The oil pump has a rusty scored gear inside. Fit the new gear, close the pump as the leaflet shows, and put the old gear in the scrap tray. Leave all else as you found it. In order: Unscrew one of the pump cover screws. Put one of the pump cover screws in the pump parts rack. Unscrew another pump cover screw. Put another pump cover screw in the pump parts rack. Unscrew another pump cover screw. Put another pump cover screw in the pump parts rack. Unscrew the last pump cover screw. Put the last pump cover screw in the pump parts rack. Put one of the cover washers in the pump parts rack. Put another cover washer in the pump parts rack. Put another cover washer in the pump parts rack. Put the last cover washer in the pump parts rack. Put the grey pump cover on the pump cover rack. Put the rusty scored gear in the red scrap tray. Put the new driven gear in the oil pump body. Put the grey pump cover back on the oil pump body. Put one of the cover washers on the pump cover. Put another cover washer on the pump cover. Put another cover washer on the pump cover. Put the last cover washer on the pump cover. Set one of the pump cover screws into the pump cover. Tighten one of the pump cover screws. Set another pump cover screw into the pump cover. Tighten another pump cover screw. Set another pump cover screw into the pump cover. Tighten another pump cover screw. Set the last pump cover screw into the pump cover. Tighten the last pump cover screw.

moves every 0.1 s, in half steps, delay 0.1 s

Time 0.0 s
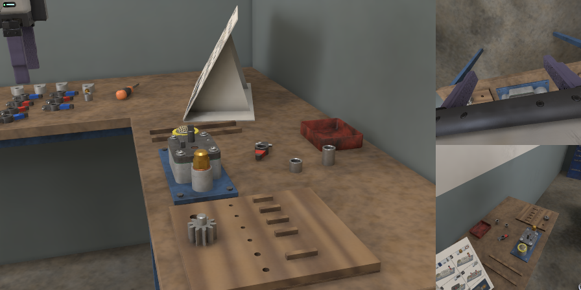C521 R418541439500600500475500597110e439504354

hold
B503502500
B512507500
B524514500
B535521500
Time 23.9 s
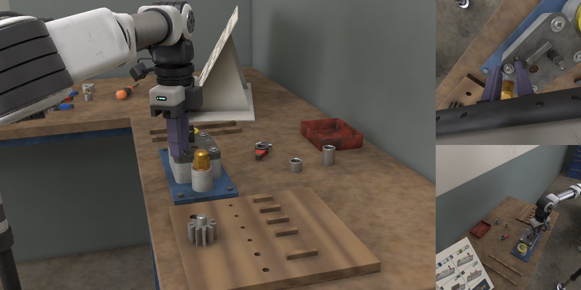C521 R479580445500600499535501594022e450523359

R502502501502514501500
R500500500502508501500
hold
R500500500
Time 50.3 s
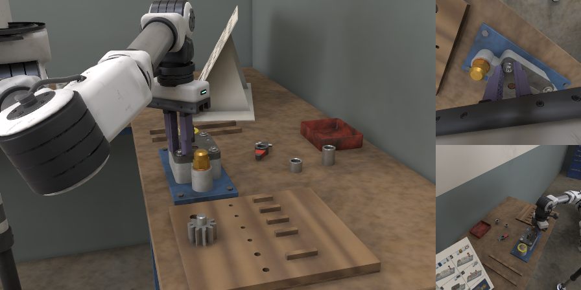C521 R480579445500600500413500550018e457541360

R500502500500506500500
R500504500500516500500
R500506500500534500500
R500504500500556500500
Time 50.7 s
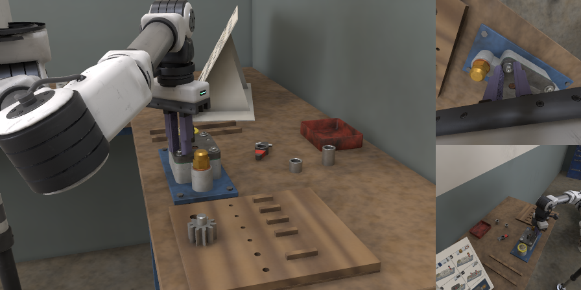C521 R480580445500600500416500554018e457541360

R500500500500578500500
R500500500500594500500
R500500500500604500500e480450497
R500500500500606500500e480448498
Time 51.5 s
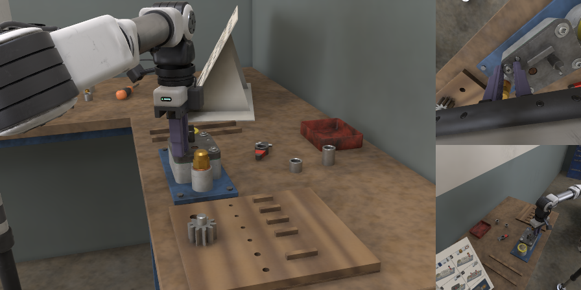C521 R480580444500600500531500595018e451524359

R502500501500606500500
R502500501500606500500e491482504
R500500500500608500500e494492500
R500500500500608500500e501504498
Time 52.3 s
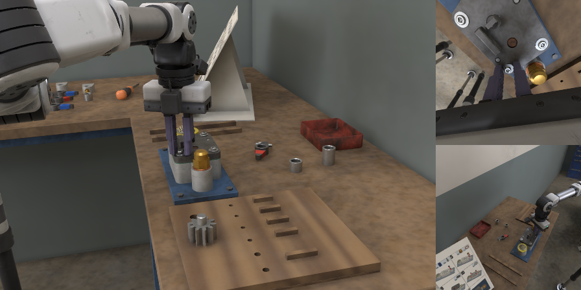C521 R479580445500600500595501469018e447517360

R500500500500608500500e500496500
R500500500500608500500e500498500
R500500500500608500500e499498502
R500500500500606500500e499500502
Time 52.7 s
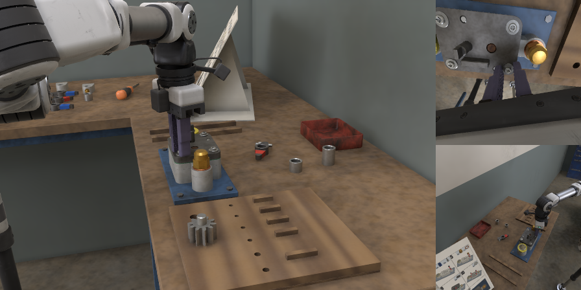C521 R480580445500600501546501411018e447516360

R500500500500606500500e504508499
R500500500500608500500e500500500
R498502499500608500500e502502501
R498502499500608500500e498494501
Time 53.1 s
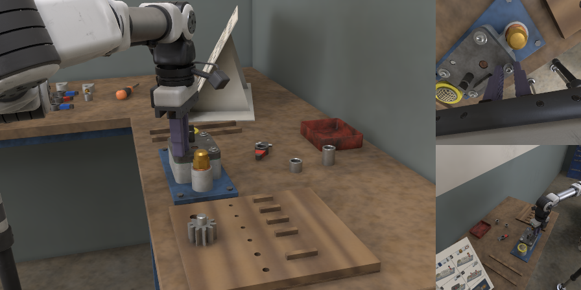C521 R480580445500600501469501405018e447516360

R500500500500602500500e502502501
R500500500499590502500e501502502
R500500500499572502500e499492504
R500500500500552500500
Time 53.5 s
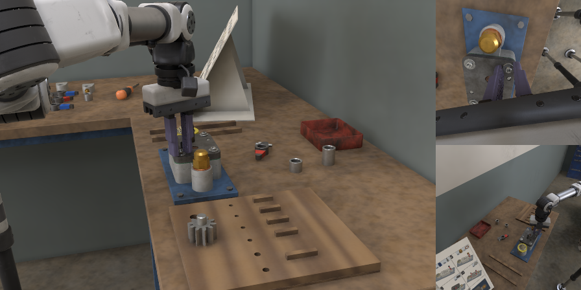C521 R480580445500600500414500450018e447516360

R500500500500530500500
R500500500500512500500
hold
hold
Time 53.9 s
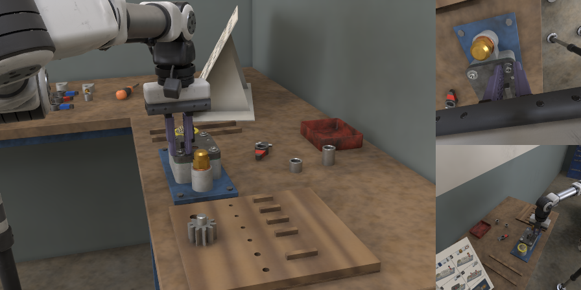C521 R480580445500600500404500474018e446514361

R500500500500500500482
hold
hold
hold
hold
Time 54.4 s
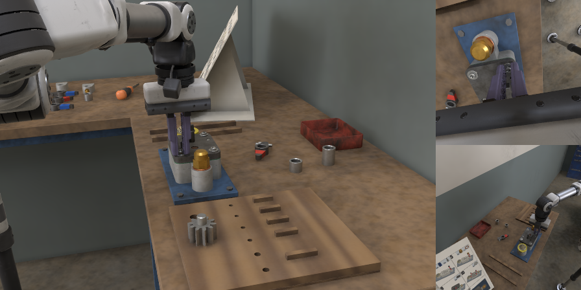C521 R480580445500600500403500474010e446513361

hold
R500500500500498500500
R500500500500488500500
R500500500500476500500
R500498500500454500500
R500498500500434500500
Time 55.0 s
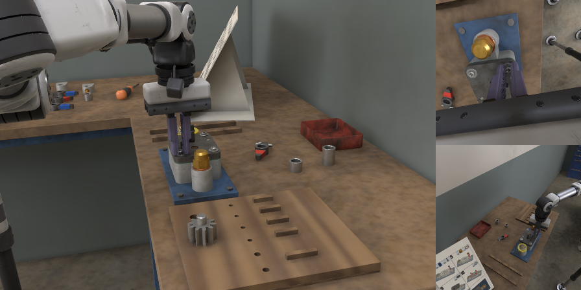C521 R480580445500600500408500462010e447516360

R500498500500414500500e517546492
R500500500500400500500e521554493
R500500500500394500500e520554495
R500500500500394500500e519550497
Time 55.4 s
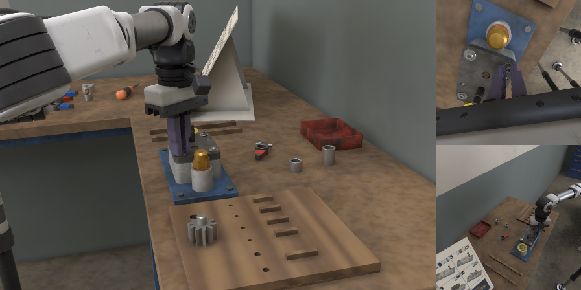C521 R479580445500600500450500413010e451526359

R500500500500394500500
R500500500500392500500
R500500500500392500500e509524498
R500500500500394500500e501508496
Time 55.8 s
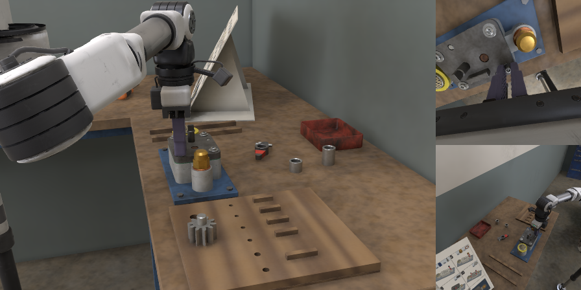C521 R479580445500600500516500401010e454534359

R500498500500394500500e501506498
R500498500500392500500e498498499
R501498498500392500500e501508498
R501500498500392500500e497496497
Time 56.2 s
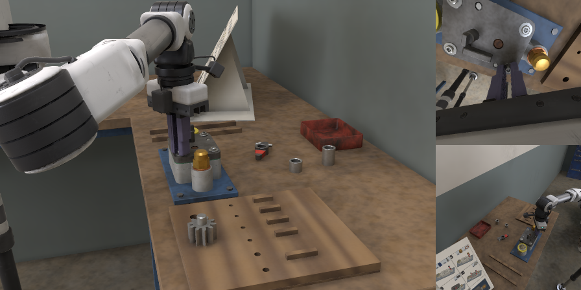C521 R479580445500600500581500441010e455535359

R501500498500392500500e500502500
R501500498500394500500e498498499
R501500498500394500500e499500502
R500498500500392500500e498492499
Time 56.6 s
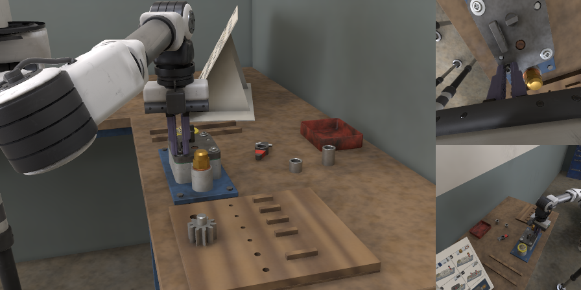C521 R479580445500600500599500516010e454535359

R500498500500392500500e498496499
R500498500500392500500e502504501
R500498500498392499500e502498501
R500498500500392500500e504506501
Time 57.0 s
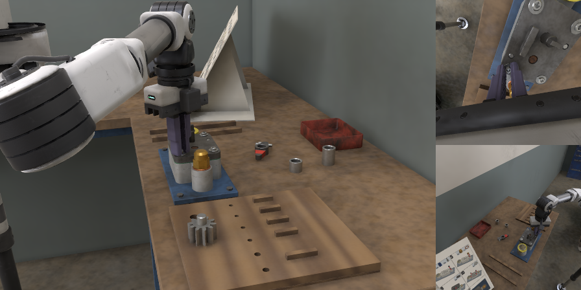C521 R479580445500600500550500587010e454535359

R501498498500394500500e498496499
R501498498500394500500e500502500
R501500498500392500500e498498499
R502500499500394500500e500498500
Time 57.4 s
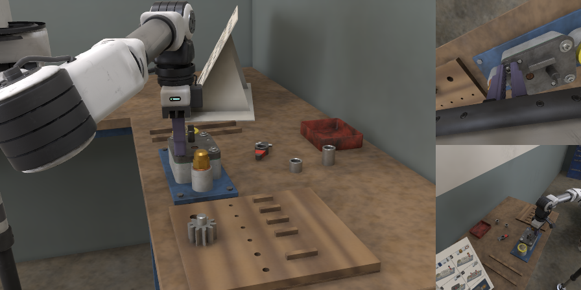C521 R480580445500600500484500599010e455535359

R501500498500404500500e504510501
R501500498501418498500
R501500498499438498500
R502500499498458499500
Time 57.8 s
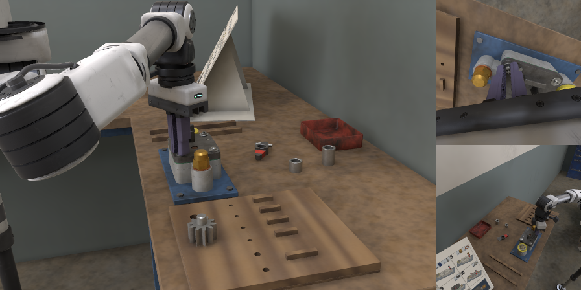C521 R480580445500600501424500565010e455538359

R502498499498480499500
R502498501500494500500
R501496498
R501494498
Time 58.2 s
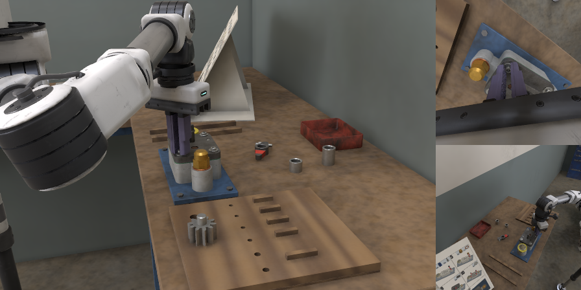C521 R480580445500600500413500549010e457540359

hold
hold
R501494498500502500514
R501494498500502500508
hold
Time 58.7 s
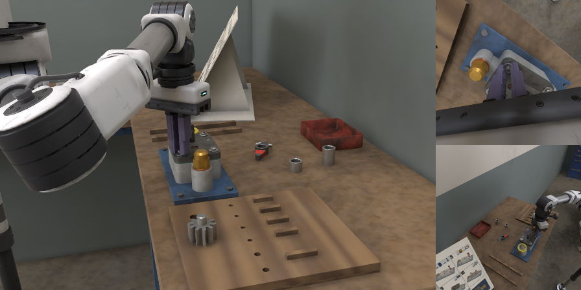C521 R480580445500600500413500549010e456540359

R500496500
R500502500500506500500
R500506500500516500500
R500506500500534500500
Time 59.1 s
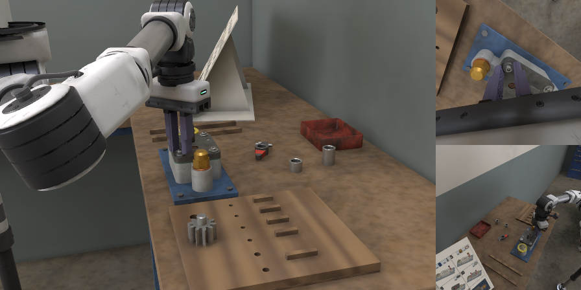C521 R480579445500600500414500552018e456540359

R500502500500556500500
R500500500500578500500
R500500500500594500500
R499500502500604500500e484448500
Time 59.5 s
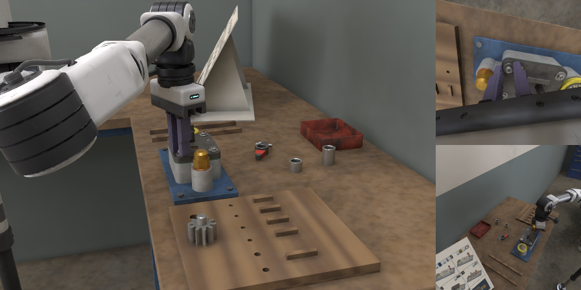C521 R480580444500600500446500584018e455536359

R500500500500606500500e481444501
R500500500500606500500e479448502
R500500500500608500500
R500500500500608500500
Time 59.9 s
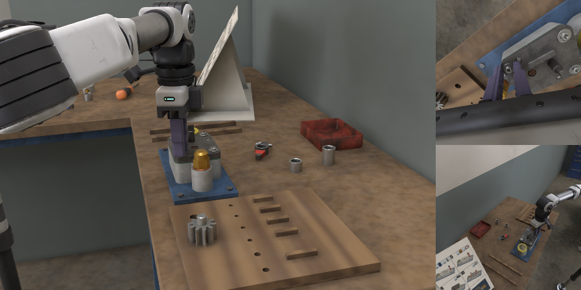C521 R480580444500600500521500598018e451525359

R500500500500608500500
R500500500502606501500e489476503
R500500500502606501500e492486500
R500500500500608500500e499502498
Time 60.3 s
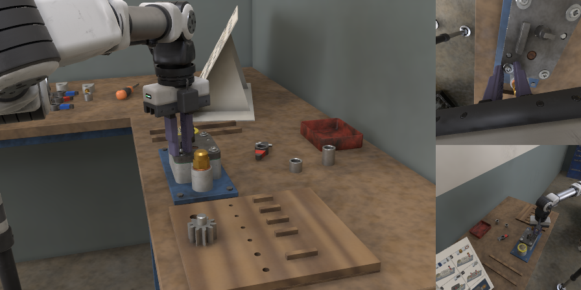C521 R479580445500600500584500555018e447516360

R500500500498608499500e500500500
R500500500500608500500e502510499
R500500500500608500500e498496499
R500500500500606500500e501502498
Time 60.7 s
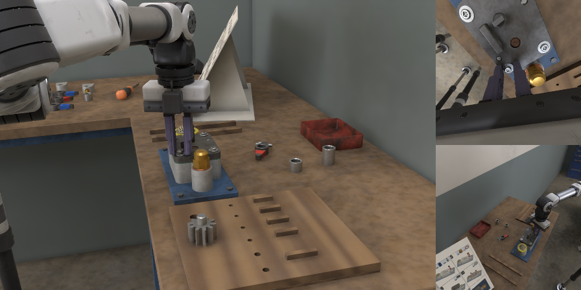C521 R479580445500600500595501469018e447516360

R500500500500606500500e498494501
R500500500500608500500e501502498
R501500498500608500500e502506499
R500500500500606500500e502506499
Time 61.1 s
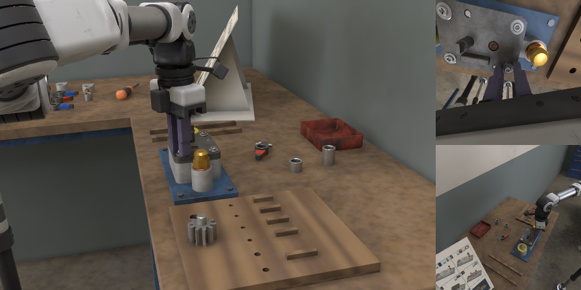C521 R479580445500600500554501416018e447516360

R500500500500608500500e499500502
R500500500500608500500e499498502
R500500500500608500500e499496502
R500500500500606500500e499498502
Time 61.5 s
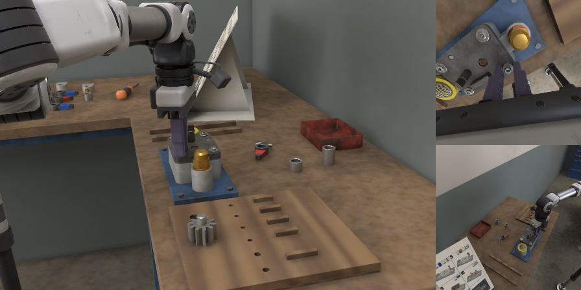C521 R480580445500600501479501402018e447516360

R500500500500606500500e499498502
R500500500500602500500e502500501
R500500500500592500500e497486503
R500500500500572500500e490476506
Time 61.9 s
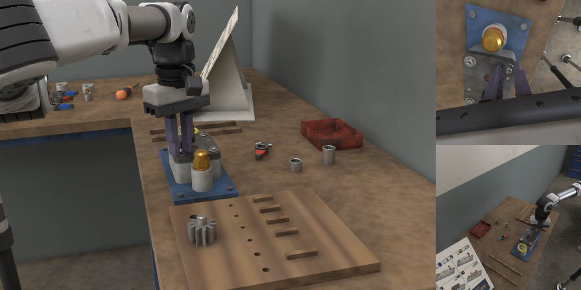C521 R480580445501600500413501450018e447515360

R500498500500552500500e490476507
R500498500500530500500
R500500500500512500500
hold
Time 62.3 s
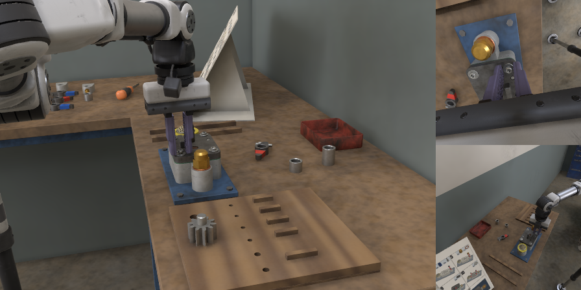C521 R480580445501600500404501473018e445512361

hold
hold
R500500500500500500482
hold
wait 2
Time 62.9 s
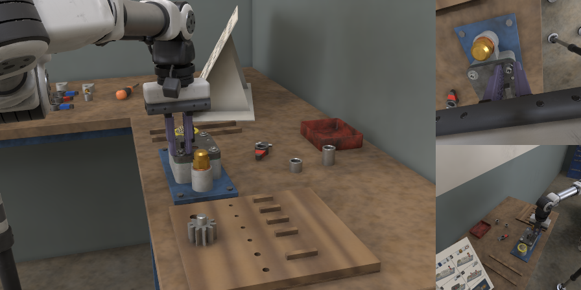C521 R480580445501600500403501474012e445511361

hold
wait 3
R500500500500494500500
R500498500500484500500
R500498500500466500500
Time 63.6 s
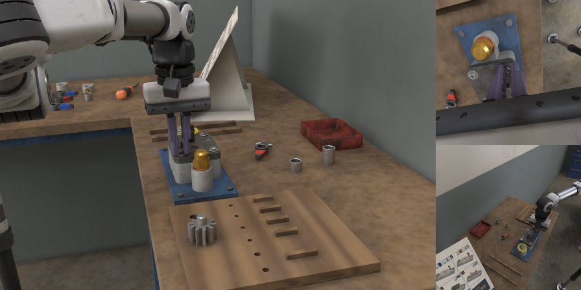C521 R480580445501600500404501472010e445512361

R499498502500444500500
R499498502500422500500
R499498502500406500500
R499498502500396500500e523556492
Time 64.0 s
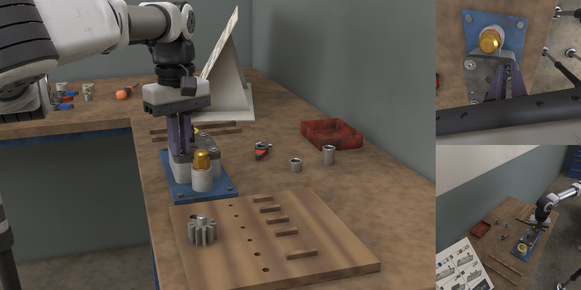C521 R480580445501600500421500438010e448517360

R500498500500394500500
R498498499500392500500
R498498499500392500500
R498498499499392502500
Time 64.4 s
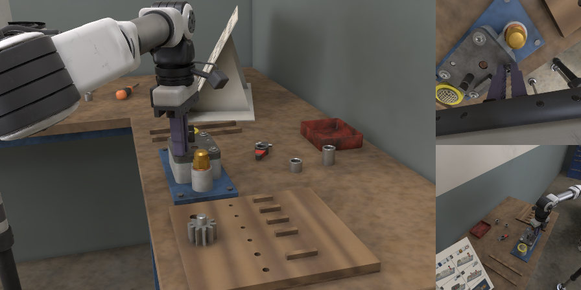C521 R480580445501600500487500401010e452528359

R498498499499394502500e514534502
R498498499500394500500e504512501
R498500499500392500500e504510501
R498500499500392500500e498496499
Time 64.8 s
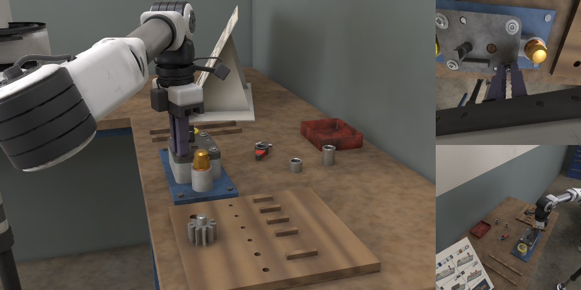C521 R479580445500600500560500420010e454534359

R499500498500392500500e501506502
R499500498498394499500e498498499
R501500498498394499500e500500500
R501500498498392499500e500500500
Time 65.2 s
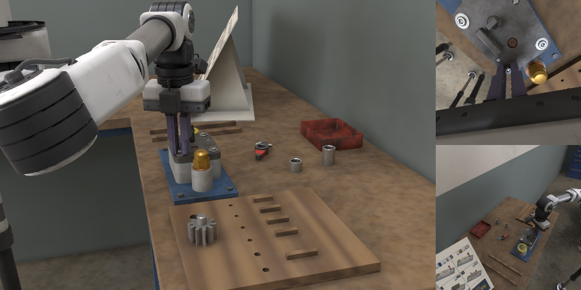C521 R479580445500600501599500487010e455535359

R501500498500392500500e498500499
R501500498500392500500e498496499
R501500496498394499500e498492499
R503500497498394499500e502506501
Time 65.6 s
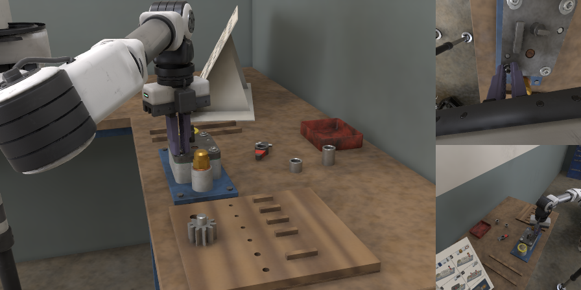C521 R479580445500600501579500561010e454535359

R503500497498392499500e498496499
R502500499500392500500e502504501
R502500499500394500500e500494500
R502500499498394499500e502500501
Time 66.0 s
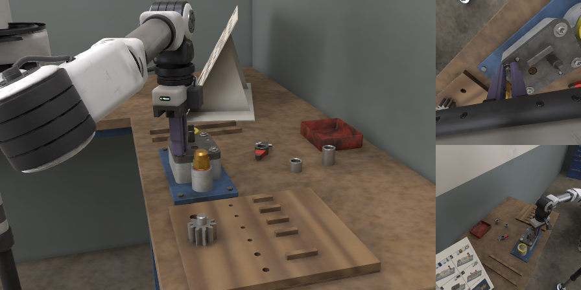C521 R479580445500600500513500599010e454535359

R504500499499392498500e496490499
R504500499501398498500e498494501
R502500501500410500500e504510499
R502500501500428500500e512524503
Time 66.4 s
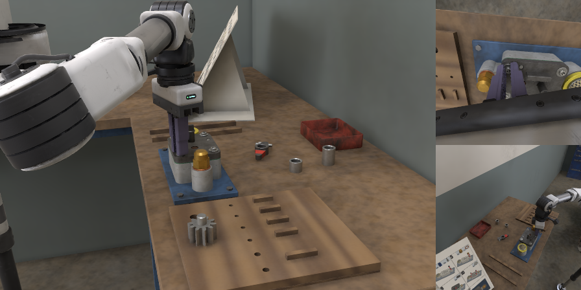C521 R479580445500600500440500580010e454534359

R502500501500448500500e510522503
R502500501501470498500
R502498501501488498500
hold
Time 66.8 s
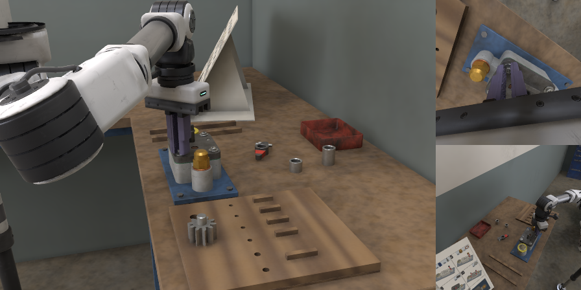C521 R480580445500600500414500550010e456538359

R502496501
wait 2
R502496501500500500515
R502496501500500500508
hold
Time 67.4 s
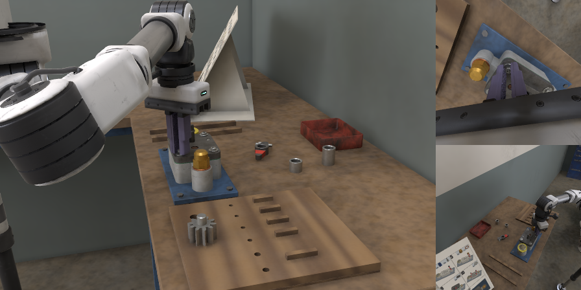C521 R480580445500600499413500549010e456539359

hold
R500502500500508500500
R499504502500518500500
R499504502500534500500
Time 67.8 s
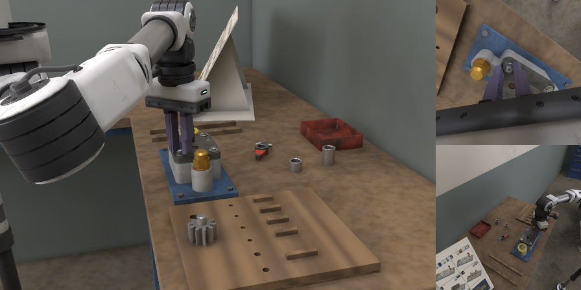C521 R480580445500600500416500554018e456538359

R500502500500556500500
R499500498500578500500
R498500499501594498500
R498500499500602500500e480450498
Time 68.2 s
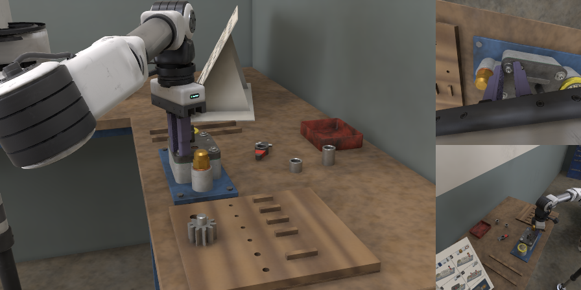C521 R480580445500600500447500585018e454534359

R500500500502606501500e477448500
R502500501500608500500
R500500500500608500500
R500500500500608500500
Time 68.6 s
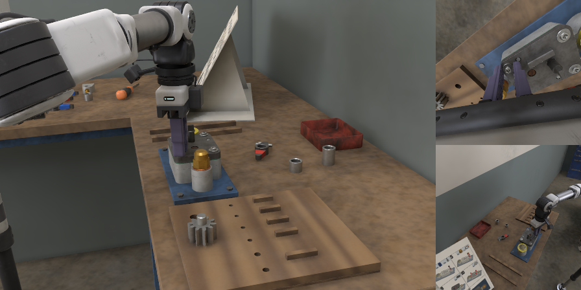C521 R480580445500600499521501598018e450523359

R500500500500606500500e482464505
R500500500500606500500e489484501
R500500500502608499500e494498498
R501498498501608498500e499498498
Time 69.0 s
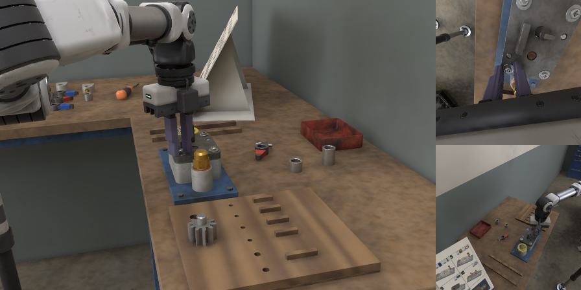C521 R479580445500600500584500554018e447516361

R500498500500606500500e505508497
R500500500500606500500e502500501
R502500501500608500500e500504500
R500500500500608500500e498494501
